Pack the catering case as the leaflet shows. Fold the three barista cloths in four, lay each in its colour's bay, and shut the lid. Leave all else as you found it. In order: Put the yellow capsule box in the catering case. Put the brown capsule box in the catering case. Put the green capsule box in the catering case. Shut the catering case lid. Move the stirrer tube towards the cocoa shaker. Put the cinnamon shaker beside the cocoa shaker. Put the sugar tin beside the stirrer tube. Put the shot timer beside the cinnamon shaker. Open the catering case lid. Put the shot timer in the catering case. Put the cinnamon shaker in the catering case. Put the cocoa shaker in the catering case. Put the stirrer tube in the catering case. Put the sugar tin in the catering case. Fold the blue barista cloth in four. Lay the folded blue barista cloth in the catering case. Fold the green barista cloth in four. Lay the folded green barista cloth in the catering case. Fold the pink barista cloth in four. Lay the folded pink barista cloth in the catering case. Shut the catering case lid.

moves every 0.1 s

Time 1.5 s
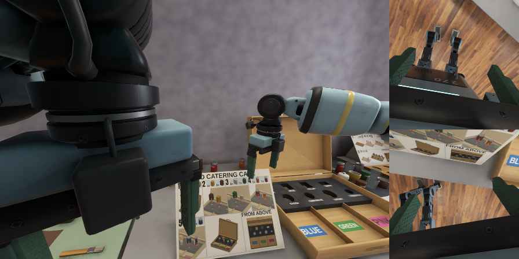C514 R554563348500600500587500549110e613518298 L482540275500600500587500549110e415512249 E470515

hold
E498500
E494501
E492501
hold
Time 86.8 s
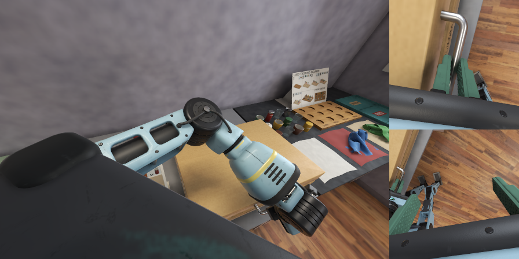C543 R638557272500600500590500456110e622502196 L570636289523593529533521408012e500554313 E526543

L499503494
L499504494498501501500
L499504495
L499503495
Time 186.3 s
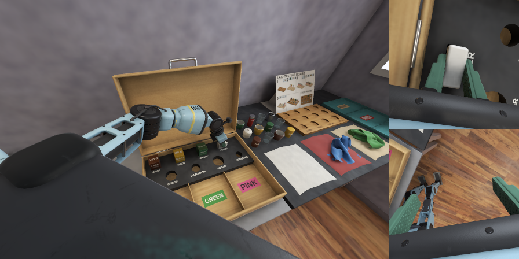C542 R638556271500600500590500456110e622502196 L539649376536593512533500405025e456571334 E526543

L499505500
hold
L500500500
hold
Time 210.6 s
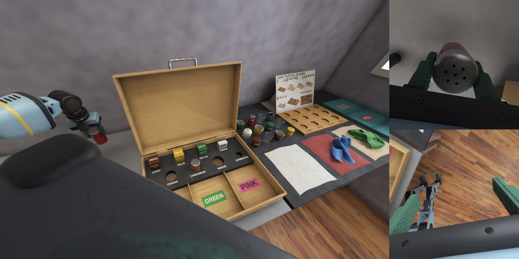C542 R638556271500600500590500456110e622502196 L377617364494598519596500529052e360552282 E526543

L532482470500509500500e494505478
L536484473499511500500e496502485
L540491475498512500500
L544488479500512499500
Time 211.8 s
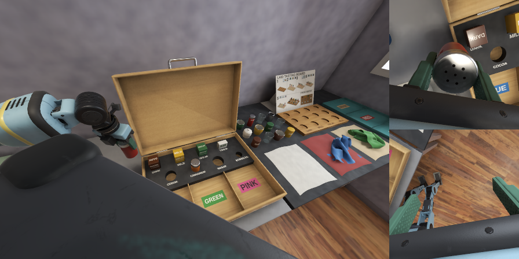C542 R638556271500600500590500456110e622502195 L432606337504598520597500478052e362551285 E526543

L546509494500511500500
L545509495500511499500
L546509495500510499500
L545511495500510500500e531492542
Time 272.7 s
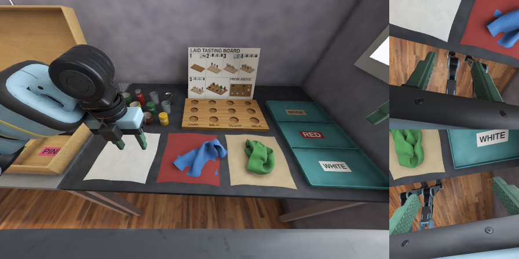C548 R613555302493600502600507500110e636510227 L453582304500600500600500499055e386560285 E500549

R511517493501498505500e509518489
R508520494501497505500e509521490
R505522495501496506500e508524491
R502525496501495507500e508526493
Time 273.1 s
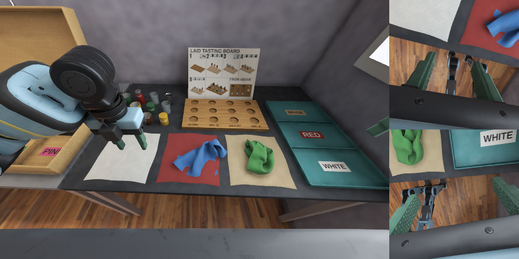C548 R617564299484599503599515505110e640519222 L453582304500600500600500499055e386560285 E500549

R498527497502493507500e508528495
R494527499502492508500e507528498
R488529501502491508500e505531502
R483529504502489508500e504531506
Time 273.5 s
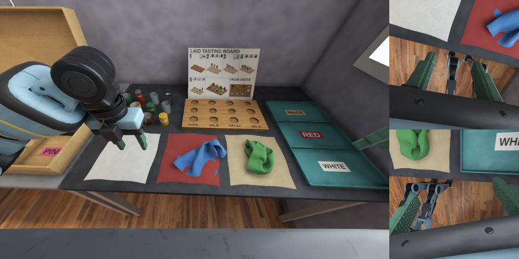C548 R615575299474596504595526516110e643533222 L453582304500600500600500499055e385560286 E500549

R478528506503487508500e503531510
R473526509504486507500
R467527511503485507500e499532520
R463524514504485507500e496529525
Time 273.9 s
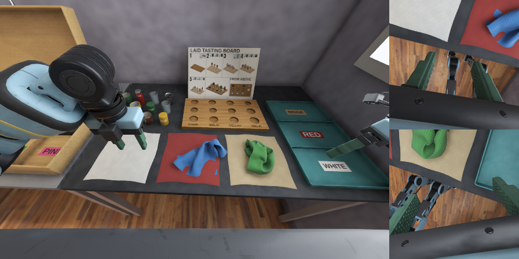C548 R602589303461592501585536538110e643547228 L453582304500600500600500499055e386560285 E500549

R459522518504484506500e493527531
R455520520503484505500e490526537
R452515522504483504500e486521541
R450514521504482503500e483516543
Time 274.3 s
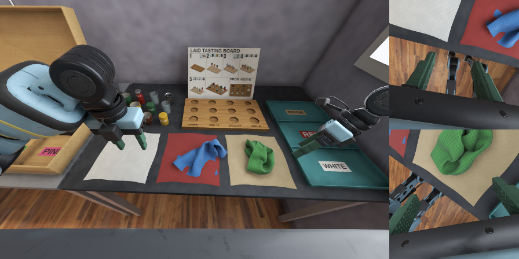C548 R583597311454589495569540560110e639558244 L453582304500600500600500499055e386560285 E500549

R449510519504482501500e480509544
R450508517505482498500e478504544
R452504515506482497500e476498542
R454502513506482495500e475493541
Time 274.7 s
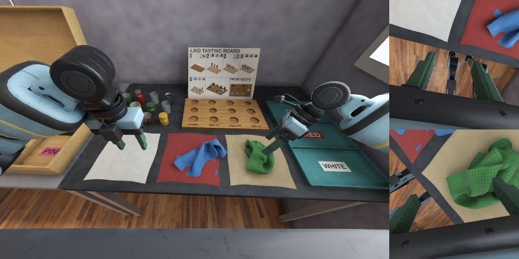C548 R560601319458590488550534580110e629560264 L453582304500600500600500499055e386560285 E500549

R459501511506483494500e474488538
R463501510506483493500e473485534
R467498509507484492500e473481531
R472499508507486491500e474480527
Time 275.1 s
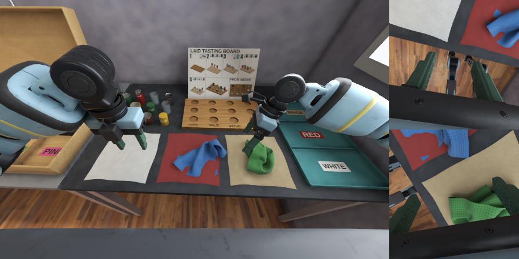C548 R544601324471595488530521593110e617553279 L453582304500600500600500499055e386560285 E500549

R477499507506487491500e475480523
R481497507506488491500e476479520
R484498506506489491500e478480516
R487498506506490492500e481482513
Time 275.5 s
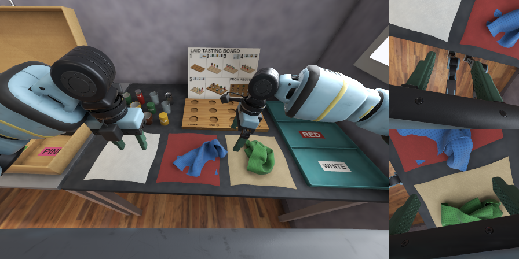C548 R536601326485599492516511598110e607545288 L453582304500600500600500499055e386560285 E500549

R491496506505492493500e483483510
R494498505504494493500e486486508
R495496505504495495500e488486506
R496500502502496496500e491492504
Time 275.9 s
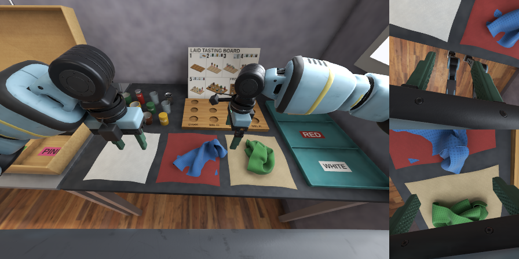C548 R532599329497600498504502600110e600538292 L453582304500600499600500499055e386560285 E500549

R497497503502497497500e494493502
Re497497501
hold
hold
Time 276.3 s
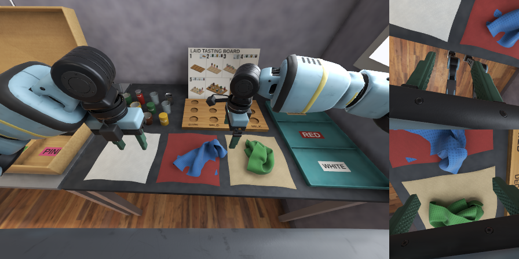C548 R531599330500600500501500600110e598536293 L453582304500600500600500499055e386560285 E500549

R500506500500500500490
R500512500500500500480
R500514500
R500513500500500500489
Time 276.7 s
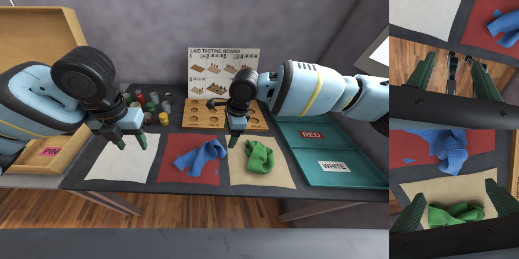C548 R531603330500600500501500600090e598539293 L453582304500600500600500499055e386560285 E500549

R501514499
R501514499500500500490
R501513500
R500513500500500500490
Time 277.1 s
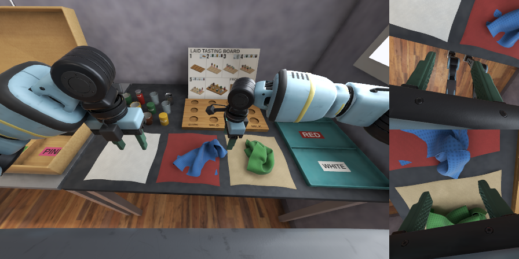C548 R531609330500600500501500600070e598542293 L453582304500600500600500499055e386560285 E500549

R500513500
R500512500
R500508499
hold
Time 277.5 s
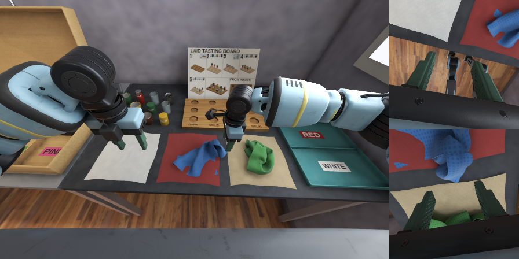C548 R531614330500600499501501600060e598545294 L453582304500600500600500499055e386560285 E500549

hold
R501514501e500504501
R502529502501501500500e499511501
R502534502e498516500
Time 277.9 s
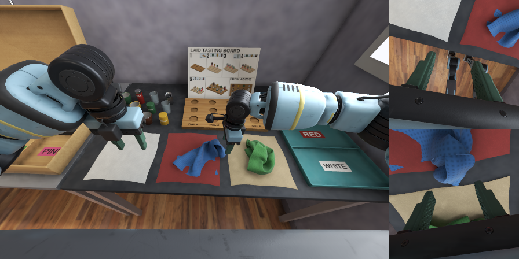C548 R532620329500600500502500600060e597546293 L453581304500600500600500499055e386560285 E500549

R501529503501500501500e497514500
R500520501
R500507500
hold
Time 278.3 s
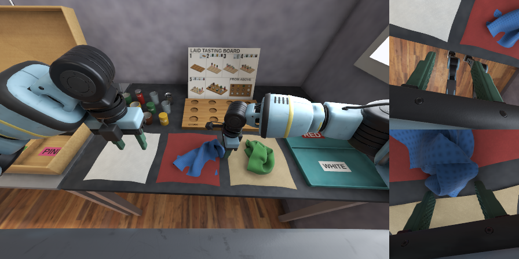C548 R532629330500600501502499600060e596551294 L453582304500600500600500499055e386560285 E500549

hold
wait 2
R499501500
R499502501
R499504501
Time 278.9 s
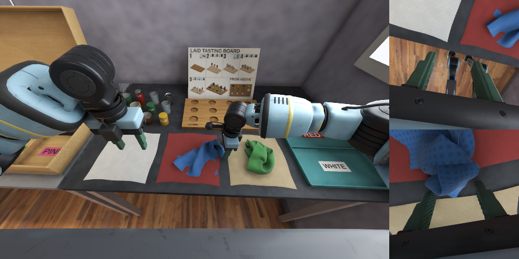C548 R532629330499600501502499600060e596551294 L453582304500600500600500499055e386560285 E500549

R500504500
R500504499
R499504500
R499504500
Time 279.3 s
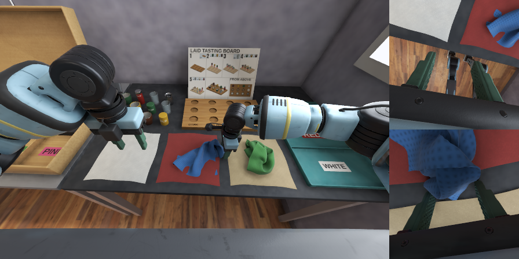C548 R531631330499600501502499600060e596552294 L453582304500600500600500499055e386560285 E500549

R500503500499500499500
R501503501
R501504501
R500500500
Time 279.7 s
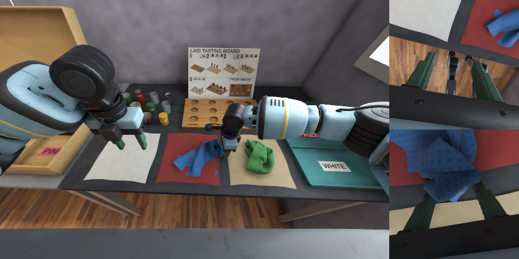C548 R531631331500600500502500600060e595553295 L453582304500600500600500499055e386560286 E500549

hold
hold
hold
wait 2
R501500501500500500491
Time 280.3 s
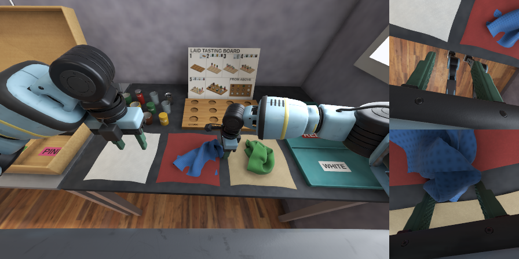C548 R531631330500600500502500600060e595553294 L453582304500600500600500499055e386560285 E500549

hold
hold
hold
R500500500500500500492
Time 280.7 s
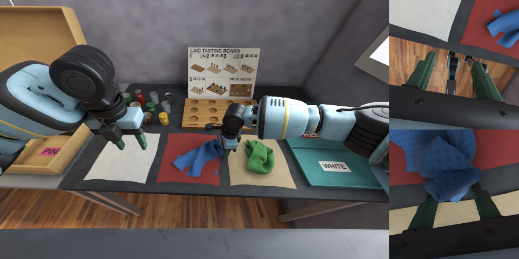C548 R532631331500600500502500600051e595553294 L453582304500600500600500499055e386560285 E500549

hold
hold
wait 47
R500500500500500500490
hold
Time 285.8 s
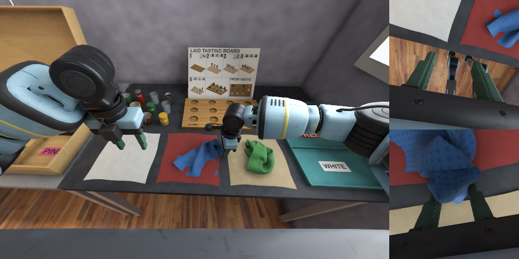C548 R532631331500600500502500600039e595553294 L453582304500600500600500499055e386560285 E500549

hold
hold
R500500500500500500490
R500500500500500500490
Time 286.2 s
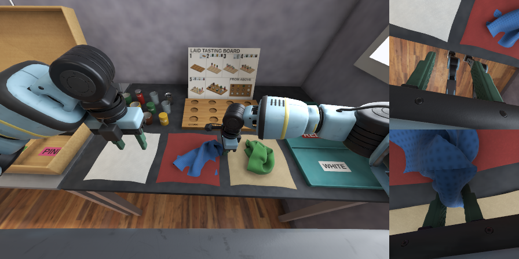C548 R532631331500600500502500600023e595553294 L453582304500600500600500499055e386560285 E500549

hold
hold
R500500500500500500492
hold
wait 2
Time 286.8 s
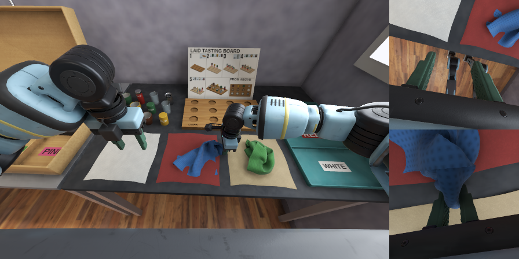C548 R532631331500600500502500600015e595553294 L453582304500600500600500499055e386560285 E500549

R500500500500500500492
R500500500500500500492
R500500500500500500504
hold
